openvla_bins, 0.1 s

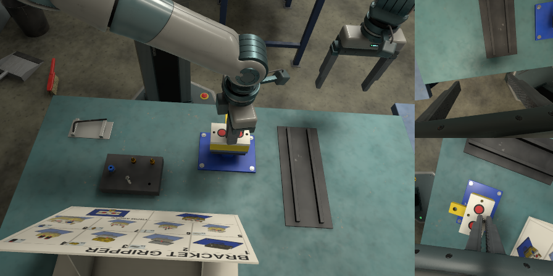R 59 -2 745, -3 51 86, 14 85 -50, 9. L 355 -142 787, -4 51 86, -100 -6 -1, 112. Base. Camera 756, 3 -51 -86

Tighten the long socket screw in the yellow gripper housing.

128 128 128 128 128 128 47 128 128 128 128 128 128 223 128 128 128
